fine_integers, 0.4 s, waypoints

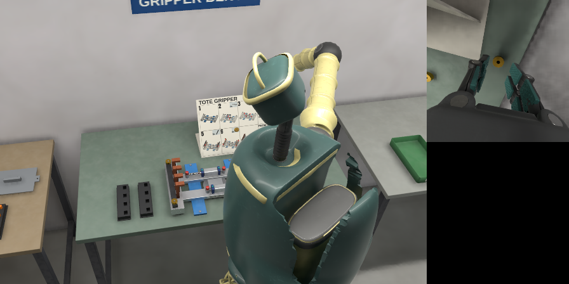R 679 -766 65, -3 0 -100, 84 -55 -3, 44. Base. Camera -454 759 1568, 52 -51 -68, -69 -72 2
67853,-76619,6451,-27477,-14832,390,4417,0,0,0

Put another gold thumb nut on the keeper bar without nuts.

67833,-76572,6044,-27466,-14825,382,4415,-2,2,-4
